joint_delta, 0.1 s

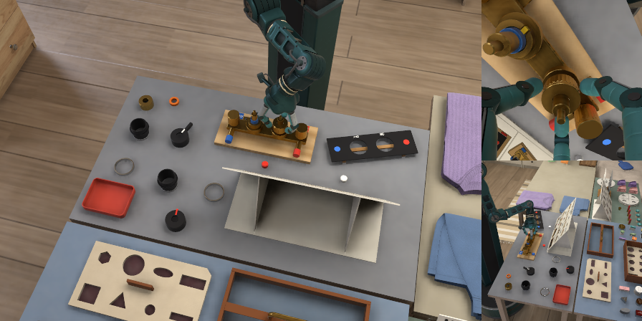R joints -79 1 97 -40 -108 -80, 198 265 81, -1 0 -100, -87 49 0, 49, tips 0 -33 153, 28 16 153, -29 16 152. Torso joints 838. Base. Camera 807 928 1321, -30 -43 -85, -79 61 -3

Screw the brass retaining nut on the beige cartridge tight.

R493445560501659303501t500501500i501500500m500500500 B500500500
